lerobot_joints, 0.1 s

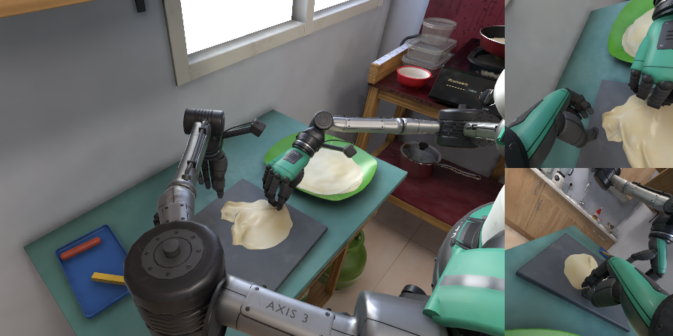R joints 54 45 -58 95 111 -56 -65, 472 -45 30, 0 37 -93, 0 93 37, 0, tips 15 40 124, 21 53 126, 4 52 125, -13 47 121, -28 49 109. L joints 95 27 -91 77 84 -66 13, 583 49 77, -21 15 -96, -75 61 26, 26, tips 15 -26 124, 21 -67 125, 4 -67 125, -13 -68 122, -28 -70 110. Torso joints 229. Base. Camera 150 411 611, 51 -57 -65, -74 -67 0
{"right_j1.pos": 54.4, "right_j2.pos": 45.2, "right_j3.pos": -57.8, "right_j4.pos": 95.3, "right_j5.pos": 111.4, "right_j6.pos": -56.2, "right_j7.pos": -64.6, "right_grip.pos": 0, "right_thumb_x.pos": 14.7, "right_thumb_y.pos": 39.9, "right_thumb_z.pos": 124.3, "right_index_x.pos": 21.0, "right_index_y.pos": 52.9, "right_index_z.pos": 126.3, "right_middle_x.pos": 4.0, "right_middle_y.pos": 51.7, "right_middle_z.pos": 125.4, "right_ring_x.pos": -12.6, "right_ring_y.pos": 46.9, "right_ring_z.pos": 121.3, "right_little_x.pos": -27.8, "right_little_y.pos": 49.3, "right_little_z.pos": 109.4, "left_j1.pos": 95.0, "left_j2.pos": 27.1, "left_j3.pos": -90.9, "left_j4.pos": 77.4, "left_j5.pos": 84.0, "left_j6.pos": -65.6, "left_j7.pos": 12.7, "left_grip.pos": 27, "left_thumb_x.pos": 14.6, "left_thumb_y.pos": -26.3, "left_thumb_z.pos": 124.2, "left_index_x.pos": 21.1, "left_index_y.pos": -67.3, "left_index_z.pos": 125.1, "left_middle_x.pos": 3.9, "left_middle_y.pos": -66.9, "left_middle_z.pos": 125.0, "left_ring_x.pos": -12.7, "left_ring_y.pos": -67.9, "left_ring_z.pos": 121.6, "left_little_x.pos": -27.8, "left_little_y.pos": -70.0, "left_little_z.pos": 109.5, "t1.pos": 228.6, "forward.pos": 0.0, "left.pos": 0.0, "turn_left.pos": 0.0}

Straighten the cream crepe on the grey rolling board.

{"right_j1.pos": 54.4, "right_j2.pos": 45.2, "right_j3.pos": -57.8, "right_j4.pos": 95.2, "right_j5.pos": 111.4, "right_j6.pos": -56.2, "right_j7.pos": -64.6, "right_grip.pos": 0, "right_thumb_x.pos": 15.8, "right_thumb_y.pos": 48.3, "right_thumb_z.pos": 122.1, "right_index_x.pos": 20.5, "right_index_y.pos": 47.5, "right_index_z.pos": 124.0, "right_middle_x.pos": 4.2, "right_middle_y.pos": 50.6, "right_middle_z.pos": 124.9, "right_ring_x.pos": -12.4, "right_ring_y.pos": 47.2, "right_ring_z.pos": 120.9, "right_little_x.pos": -27.8, "right_little_y.pos": 49.2, "right_little_z.pos": 109.4, "left_j1.pos": 94.4, "left_j2.pos": 31.0, "left_j3.pos": -88.7, "left_j4.pos": 79.7, "left_j5.pos": 86.7, "left_j6.pos": -64.6, "left_j7.pos": 3.2, "left_grip.pos": 27, "left_thumb_x.pos": 14.7, "left_thumb_y.pos": -26.5, "left_thumb_z.pos": 124.2, "left_index_x.pos": 21.1, "left_index_y.pos": -67.1, "left_index_z.pos": 125.1, "left_middle_x.pos": 3.9, "left_middle_y.pos": -66.9, "left_middle_z.pos": 125.0, "left_ring_x.pos": -12.7, "left_ring_y.pos": -67.3, "left_ring_z.pos": 121.6, "left_little_x.pos": -27.8, "left_little_y.pos": -70.2, "left_little_z.pos": 109.5, "t1.pos": 228.6, "forward.pos": 0.1, "left.pos": 0.0, "turn_left.pos": 0.0}
